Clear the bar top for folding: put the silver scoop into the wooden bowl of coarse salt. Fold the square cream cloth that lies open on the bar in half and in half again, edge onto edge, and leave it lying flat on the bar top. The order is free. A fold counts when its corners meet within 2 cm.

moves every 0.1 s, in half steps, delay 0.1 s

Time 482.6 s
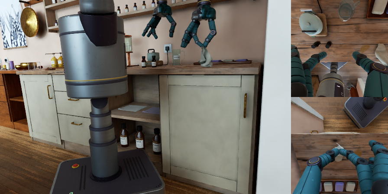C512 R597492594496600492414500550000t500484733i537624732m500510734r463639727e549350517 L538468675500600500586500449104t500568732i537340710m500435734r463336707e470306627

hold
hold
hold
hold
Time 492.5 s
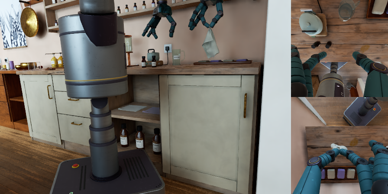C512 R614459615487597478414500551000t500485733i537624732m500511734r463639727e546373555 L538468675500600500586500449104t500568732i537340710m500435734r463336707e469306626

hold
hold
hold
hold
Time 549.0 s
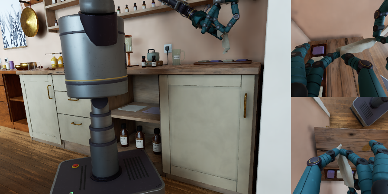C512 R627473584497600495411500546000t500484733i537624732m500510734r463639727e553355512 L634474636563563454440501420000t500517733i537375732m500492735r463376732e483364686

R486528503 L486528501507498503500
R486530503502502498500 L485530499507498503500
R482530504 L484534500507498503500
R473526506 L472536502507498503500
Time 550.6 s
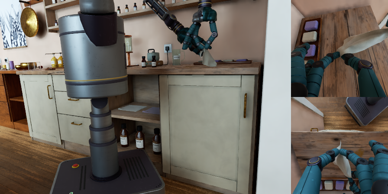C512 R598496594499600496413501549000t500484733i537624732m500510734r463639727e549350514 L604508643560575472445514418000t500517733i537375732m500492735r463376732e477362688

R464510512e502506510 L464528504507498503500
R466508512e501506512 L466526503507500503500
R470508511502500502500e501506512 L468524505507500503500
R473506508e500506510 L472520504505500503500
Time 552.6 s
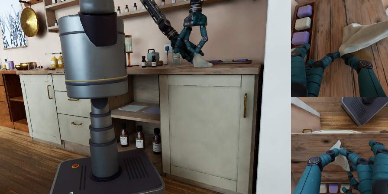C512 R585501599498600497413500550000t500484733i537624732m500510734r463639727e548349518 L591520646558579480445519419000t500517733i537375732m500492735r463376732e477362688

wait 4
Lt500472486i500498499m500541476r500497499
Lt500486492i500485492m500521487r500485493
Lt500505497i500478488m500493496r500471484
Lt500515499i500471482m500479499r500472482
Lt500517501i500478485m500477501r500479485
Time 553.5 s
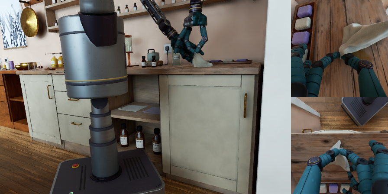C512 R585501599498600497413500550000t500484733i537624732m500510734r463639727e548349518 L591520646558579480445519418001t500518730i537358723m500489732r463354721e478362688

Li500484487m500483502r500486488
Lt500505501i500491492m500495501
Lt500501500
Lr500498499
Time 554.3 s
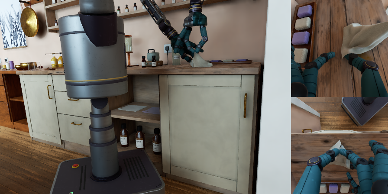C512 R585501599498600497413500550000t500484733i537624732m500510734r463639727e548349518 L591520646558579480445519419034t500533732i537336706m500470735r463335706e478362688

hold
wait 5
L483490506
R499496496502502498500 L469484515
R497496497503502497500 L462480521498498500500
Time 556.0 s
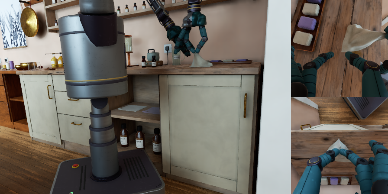C512 R585501599506599510414501551000t500484733i537624732m500510734r463639727e545343511 L582505652547587482468498405044t500537732i537336706m500465735r463336707e476338672

R497496497507500496500 L517474492493472522500e562462412
R497496497507500496500 L519480492493472524500e568472409
R495498495507500496500 L522484489493472524500e570482409
L524486487495472522500
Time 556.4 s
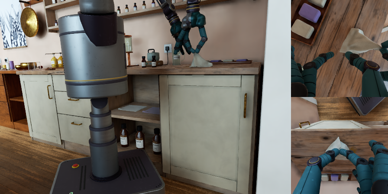C512 R585501599509599515414501551000t500484733i537624732m500510734r463639727e544341509 L585502651537591483487487402044t500537732i537336706m500465735r463336707e484333660

L525488484497472521500
R500496498 L526490486498472521500
L528492486498472521500
L525494484498472521500
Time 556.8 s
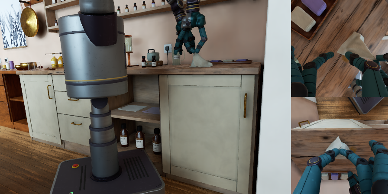C512 R585501599510598516414500551000t500484733i537624732m500510734r463639727e544340508 L589500649525595485512481402044t500537732i537336706m500465735r463336707e496331645

L525496484500470520500
L527498484500470518500
L527500482502470518500
L526504480503470516500
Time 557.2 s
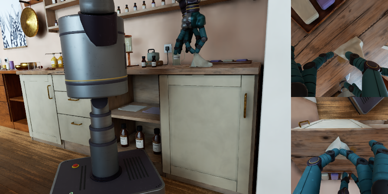C512 R585501599510598516414500551000t500484733i537624732m500510734r463639727e544340508 L595500646514598486537482409044t500537732i537336706m500465735r463336707e507335631

L528506477505468513500
L526508478505468513500
L526512478507468511500
L525516476508468508500
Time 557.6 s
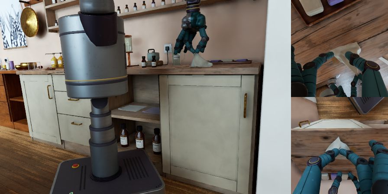C512 R585501599510598516414500551000t500484733i537624732m500510734r463639727e544340508 L601502642505599490560489421044t500537732i537336706m500465735r463336707e517341618

L526520472510470506500
L525520474511470504500
L521520477511472502500
L515514482508480500500
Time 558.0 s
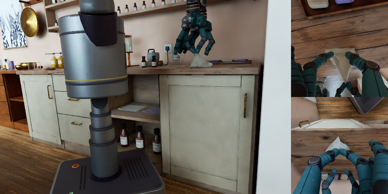C512 R585501598510598516414500551000t500484733i537624732m500510734r463639727e544340508 L607508637500600497580498440044t500537732i537336706m500465735r463336707e526351603

L510508488506488501500
hold
L499498496
L498496498500500498500
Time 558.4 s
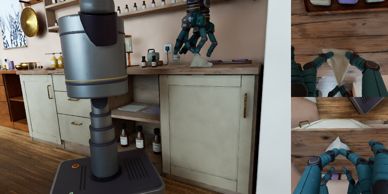C512 R585501598510598516414500551000t500484733i537624732m500510734r463639727e543340508 L608509636499600500584501445044t500537732i537336706m500465735r463336707e528353599

hold
hold
R498496498
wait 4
R498498500 L498498500
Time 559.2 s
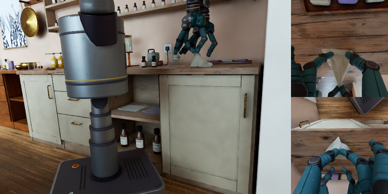C512 R585501598510598516414500551000t500484733i537624732m500510734r463639727e543340508 L608509636500600500584500445044t500537732i537336706m500465735r463336707e527353599

hold
R498496500
R498496500502500498500
hold
hold
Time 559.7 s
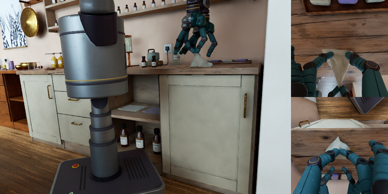C512 R585501599510598516414500551000t500484733i537624732m500510734r463639727e543340508 L608509636500600500584500445044t500537732i537336706m500465735r463336707e528353599

hold
hold
hold
hold
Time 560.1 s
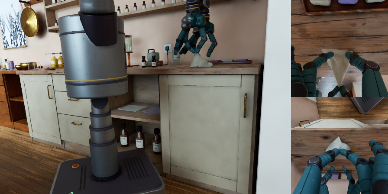C512 R585501599511598516414501551000t500484733i537624732m500510734r463639727e543339509 L608509636500600500584500445044t500537732i537336706m500465735r463336707e528353599

hold
hold
hold
hold
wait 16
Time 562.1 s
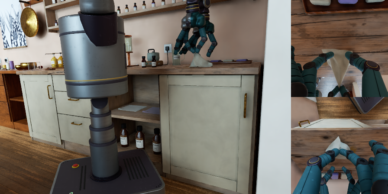C512 R585501599511598516414501551000t500484733i537624732m500510734r463639727e543340508 L608509636500600500584500445044t500537732i537336706m500465735r463336707e528353599

hold
hold
hold
hold
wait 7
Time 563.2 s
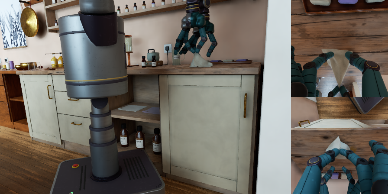C512 R585501599511598516414501551000t500484733i537624732m500510734r463639727e543340509 L608509636500600500584500445044t500537732i537336706m500465735r463336707e528353599

hold
hold
hold
hold
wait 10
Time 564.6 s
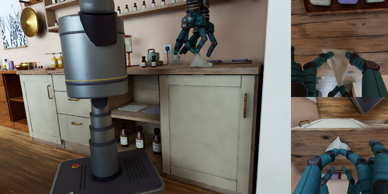C512 R585501599511598516414501551000t500484733i537624732m500510734r463639727e543340508 L608509636500600500584500445044t500537732i537336706m500465735r463336707e528353599

hold
hold
hold
hold
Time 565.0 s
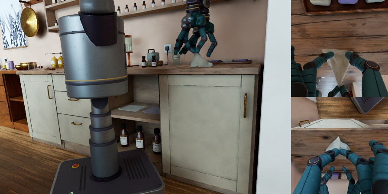C512 R585501599511598516414501551000t500484733i537624732m500510734r463639727e543340508 L608509636500600500584500445044t500537732i537336706m500465735r463336707e528353599

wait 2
L495514487500502500500
L492532475500506500500
L491540469502506500500
L492538473502504498500
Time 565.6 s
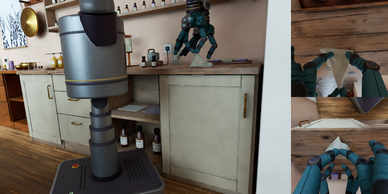C512 R585501599511598516414501551000t500484733i537624732m500510734r463639727e543340508 L608514633500600500582500443044t500537732i537336706m500465735r463336707e529355598

L492534481500504498500
L494528491
L497524497
L498522498
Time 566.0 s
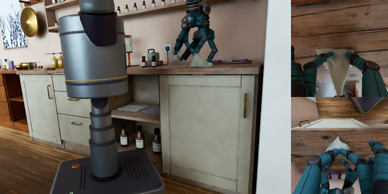C512 R585501599511598517414501551000t500484733i537624732m500510734r463639727e543339508 L607523629500600500581500441044t500537732i537336706m500465735r463336707e531359597

L498512500
L498500500
hold
hold
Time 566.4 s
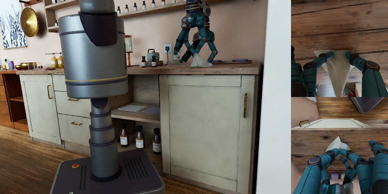C512 R585501599511598517414501551000t500484733i537624732m500510734r463639727e543339508 L607525629500600500581500441044t500537732i537336706m500465735r463336707e531360597

hold
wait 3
L498500498
L498504498
L498506500
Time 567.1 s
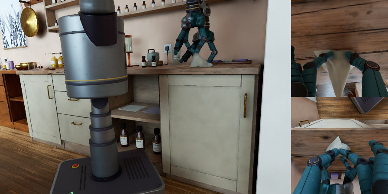C512 R585501599511598516414501551000t500484733i537624732m500510734r463639727e543340508 L607525629500600500581499441044t500537732i537336706m500465735r463336707e531360597

hold
Lt500501500
hold
hold
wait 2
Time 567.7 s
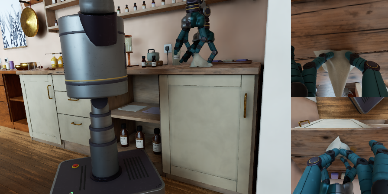C512 R585501599511598516414501551000t500484733i537624732m500510734r463639727e543340509 L607525629501600500581499441044t500537731i537336706m500465734r463336707e532361597

Lt500501501
hold
hold
Lt500502501
hold
Lm500499501
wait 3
Lt500502501
hold
hold
Lm500499501
Lt500503500
hold
hold
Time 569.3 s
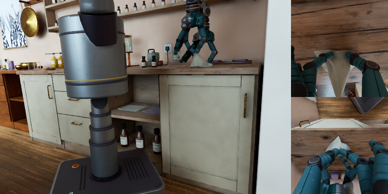C512 R585501599511598516414501551000t500484733i537624732m500510734r463639727e543340509 L607525629501600500581499441044t500538732i537336706m500466734r463336707e532361597

Lt500502501
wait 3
Lm500498501
hold
Lt500501501
hold
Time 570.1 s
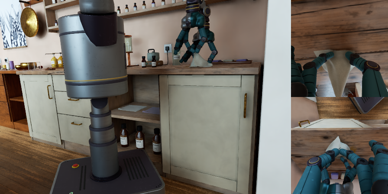C512 R585501599511598516414501551000t500484733i537624732m500510734r463639727e543340509 L607525629501600500581499441044t500538732i537336706m500466734r463336707e532361597

hold
hold
hold
Lt500496500m500504500
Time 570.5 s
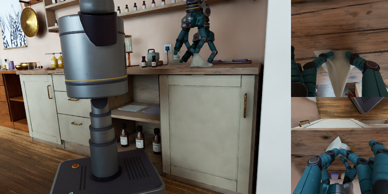C512 R585501599511598517414501551000t500484733i537624732m500510734r463639727e543340508 L607525629501600500581499441044t500538732i537336706m500465735r463336707e532361597

Lt500495500m500505500
Lt500494500
L496504499t500495500m500505500
Lt500495500m500504500
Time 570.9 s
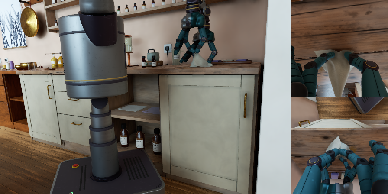C512 R585501599511598517414501551000t500484733i537624732m500510734r463639727e543340508 L607525629501600500581499441034t500532732i537336706m500470734r463336707e531360597

Lt500495500m500504500
L494506501t500495500m500504500
Lt500495500m500504500
Lt500496500m500504500
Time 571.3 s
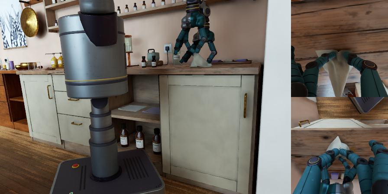C512 R585501599511598517414501551000t500484733i537624732m500510734r463639727e543340509 L607525629501600499581499441024t500527732i537336706m500475734r463336707e531360597

Lt500496500m500504500
Lt500496500m500504500
Lm500504501
Lt500496501m500504501
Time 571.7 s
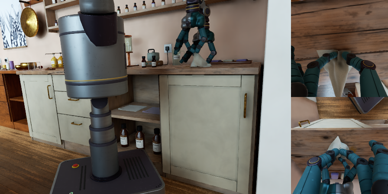C512 R585501599511598516414501551000t500484733i537624732m500510734r463639727e543340509 L607525629501600499581499441015t500523731i537336706m500480734r463336707e531360598

Lm500504501
Lt500496500m500504500
L496506499t500495500m500505500
Lm500505500
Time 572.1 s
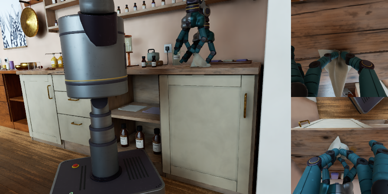C512 R585501599511598516414501551000t500484733i537624732m500510734r463639727e543340509 L607525629501600499581499441006t500519732i537336706m500485734r463336707e531360597

Lt500501500m500505500
Lm500505500
Lm500505500
Lm500505500
